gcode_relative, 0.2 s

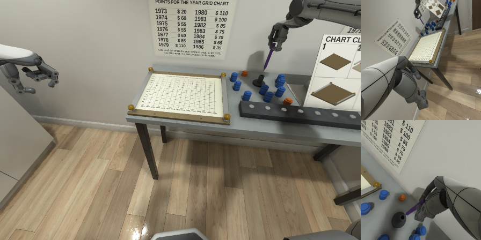R 805 -514 965, 1 1 -100, 100 1 1, 0, tips 18 40 122, 19 63 124, 7 48 68, -11 47 60. L 576 364 982, 1 1 -100, -54 84 0, 20, tips 16 -25 122, 17 -76 123, 7 -47 80, -11 -44 71. Base. Camera 134 -9 1274, 67 -8 -74, -12 -99 0

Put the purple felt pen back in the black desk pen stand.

T1 G91 G1 X-4.4 Y-0.4 Z-9.0 A0.6 B-1.2 C0.0 S0.0
T2 G91 G1 X0.0 Y0.0 Z0.0 A0.0 B0.0 C0.0 S19.7
